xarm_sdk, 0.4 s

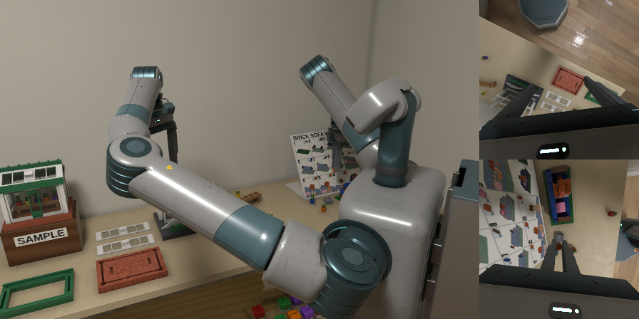R 401 -683 962, 0 0 -100, -66 75 0, 14. L 667 82 1164, 0 0 -100, 0 100 0, 128. Base. Camera -84 763 1561, 53 -77 -35, -83 -55 -2
right.set_servo_cartesian([401.3, -682.9, 961.6, 180.0, 0.3, -138.8])
right.set_gripper_position(96)
left.set_servo_cartesian([667.5, 82.1, 1163.9, 179.9, -0.1, 180.0])
left.set_gripper_position(850)
base.move(0.0, 0.0, 0.0)

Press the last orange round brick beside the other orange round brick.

right.set_servo_cartesian([325.8, -761.7, 965.1, 179.8, 0.0, -126.8])
right.set_gripper_position(0)
left.set_servo_cartesian([667.8, 81.8, 1163.8, 179.9, -0.1, 180.0])
